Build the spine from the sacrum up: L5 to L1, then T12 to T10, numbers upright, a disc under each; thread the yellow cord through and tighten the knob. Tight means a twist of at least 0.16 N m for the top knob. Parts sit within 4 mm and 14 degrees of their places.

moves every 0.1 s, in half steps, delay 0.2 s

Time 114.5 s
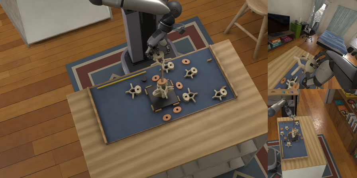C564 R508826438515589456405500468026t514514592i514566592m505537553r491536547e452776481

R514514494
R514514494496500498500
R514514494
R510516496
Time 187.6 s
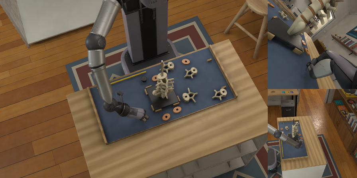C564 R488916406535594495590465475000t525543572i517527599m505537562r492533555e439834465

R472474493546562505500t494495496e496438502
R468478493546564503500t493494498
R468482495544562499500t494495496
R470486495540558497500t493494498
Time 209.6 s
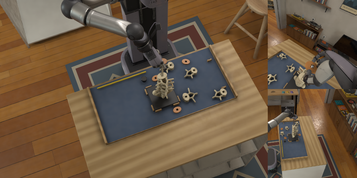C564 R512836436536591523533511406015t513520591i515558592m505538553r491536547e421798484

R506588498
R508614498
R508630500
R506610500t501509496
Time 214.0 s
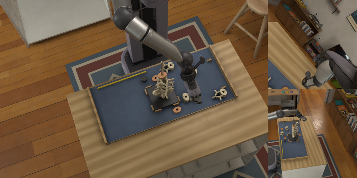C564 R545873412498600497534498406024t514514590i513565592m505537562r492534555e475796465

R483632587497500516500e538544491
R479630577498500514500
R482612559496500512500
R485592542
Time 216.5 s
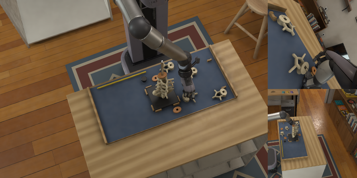C564 R540909433483598494535500406026t514513590i513566592m505537562r492534555e489810463

R492544498
R494538500
R496528500
R498520500
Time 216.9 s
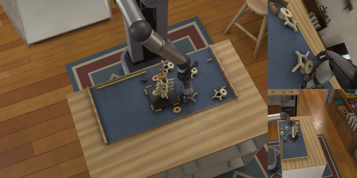C564 R539916432483598494535500406034t513507592i512571593m505537562r492534555e490815462

hold
hold
hold
R502508504t500504498i500496498
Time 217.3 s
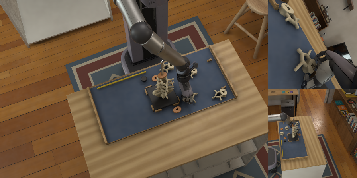C564 R539919432483598494535500406034t513507592i512571593m505537562r492534555e490817462

R504508506t501512498i501489498
Rt500507499i501494499
Rt501515496i502486495m500500498r500500498
R502506502t502522492i504480490m500500497
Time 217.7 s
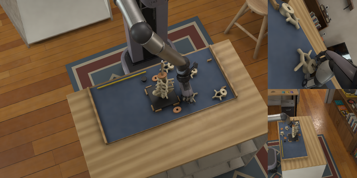C564 R539919432483598494535500406025t513513591i513565592m505537562r492534555e491818462

R502504502t502524491i504478489r500500498
R502498502t502524491m500500497r500500498
R504490504i504477490r500500498
R516476511t503523491i504478490m500500497r500500498
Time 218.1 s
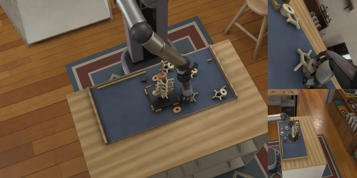C564 R539919432483598494535500406023t513515591i513565591m505537559r492534553e491818462

R533466521t503522492i504479491r500500498
R567468540t502521492m500500498r500500498
R594480555i503480491m501500498r500500498e557502524
R604496559500498500500t501520492m501500498r500501498
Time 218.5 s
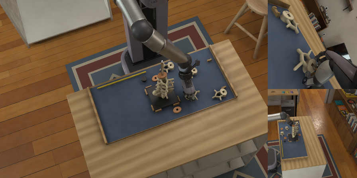C564 R542914434483598494535500406023t514515591i513565591m505537556r492534551e491815463

R594512555i503480492m500500498r500501498
R565532540
R537548525
R516548513t501519493i503481492m500501499r500501499
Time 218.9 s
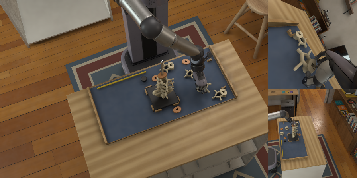C564 R557912442483598494535500407023t514516591i513565591m505537554r492535548e501816467

R508536506i503481493
R504522504
hold
hold
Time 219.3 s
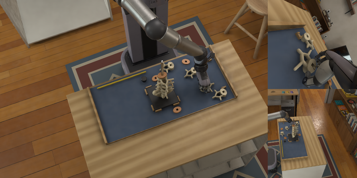C564 R561918444483598494536500407023t514516591i513565591m505538553r492536547e506822469

hold
Rt500514495i502485495
Rt500505499i501495499
Rt500499500i500501500
R500506500t500498500i500502500
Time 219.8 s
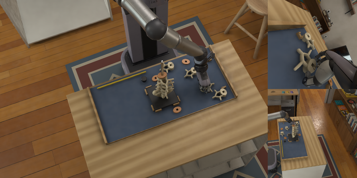C564 R561919445484598494536500407023t514516591i513565591m505538553r492536547e506823469

Rt500497500i500503500
Rt499496500i500504501
Rt499493501i499505503m500499504r500499504
Rt499496501i499502501m500500505r500498505
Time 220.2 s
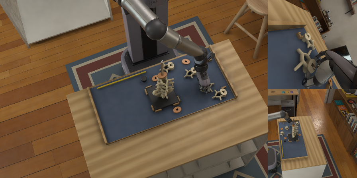C564 R561919445484598494536500407027t514513591i513567591m505538553r492536547e506823469

Rm500500505r500498506
Ri500499499m500500505r500499504
R500508502500500496500m500499504r500500503
R500506500507500480500m500499504r500500502
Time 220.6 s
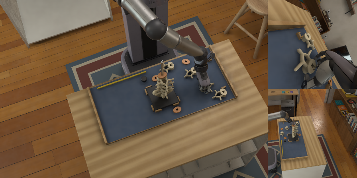C564 R561919444484598494536500407034t512508592i512571593m505537557r492534552e506823469

R500504500515502458500
R500502500524502439500r500500501
R498504502528502425500e384528448
R498508504529502423500
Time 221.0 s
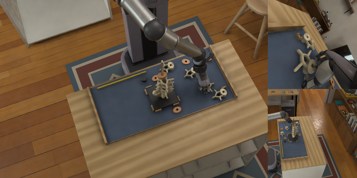C564 R561919444492600496535500406033t512508592i512570593m505536562r492534555e503822467

R498510504526502429500
R498510502518500451500
R498508502511500472500
hold
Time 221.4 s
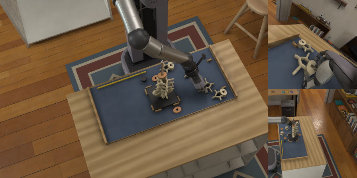C564 R562918445531594511534500406033t512508592i512570593m505536562r492534555e485828460

hold
hold
hold
Rt501508498i501492499
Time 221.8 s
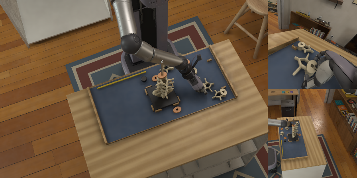C564 R563918445542589516534500406033t512508592i512570593m505536562r492534555e479832459

R500508502t501506500i501497500
Rt501510499i502490498m500500498r500500498
Rt500501499i500497499m500501500r500500501
Rt501510497i502488496m500500499r500500499
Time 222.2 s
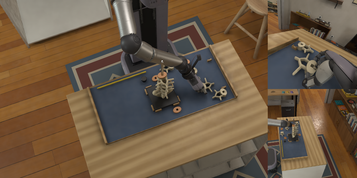C564 R562918445542589516534500406026t513513591i513566592m505536562r492534555e478832459

Rt501519494i503481492m500500497r500500498
Rt502524492i504477489m500500497
Rr500500498
Rt503524491m500500497r500500498
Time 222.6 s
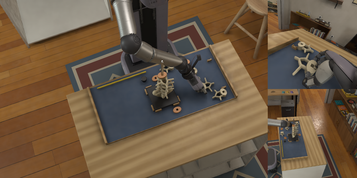C564 R562919445542589516534500406023t513514591i514564591m505537560r492534554e478833459

Ri505477489r500500498
Rr500500498
Rt501522492i502478490m500500498r500500498
R500502502t503520492i493480490m500500498r500500498
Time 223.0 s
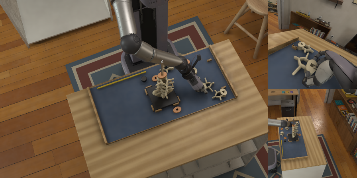C564 R562919445542589516534500406022t514515591i521564592m505537557r492534551e478833459

R500496500t505519493i492481491m500500498r500501498
R498478498498504500500t505518493i497480491m500500498r500501498
R494452494498510500500i499481492m500501498
R489420484500518500500t503518493r500501499
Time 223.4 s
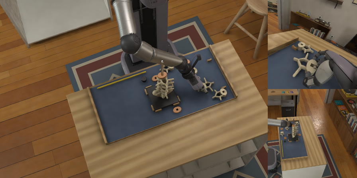C564 R562918445542589516534500406023t513515591i517564592m505537554r492535549e478832459

R481392473500530500500i503482493e476414499
R473368467500540500500e466404503
R465356465500550500500e466394511
R457348463500556500500e465394517
